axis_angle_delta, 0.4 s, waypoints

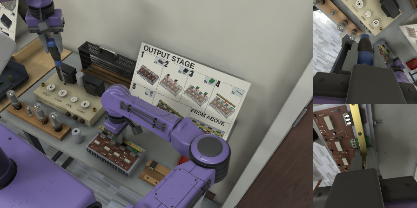R 413 28 874, 0 0 -100, 100 3 0, 11. L 426 287 1142, 0 -1 -100, 65 -76 0, 29. Base. Camera 10 -355 1709, 55 33 -76, 56 -83 4

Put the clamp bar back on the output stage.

right position: 0.0 0.0 -0.5; gripper: 0.0
left position: 0.0 0.0 0.0; gripper: 0.0
base: 0.0 0.0 0.0
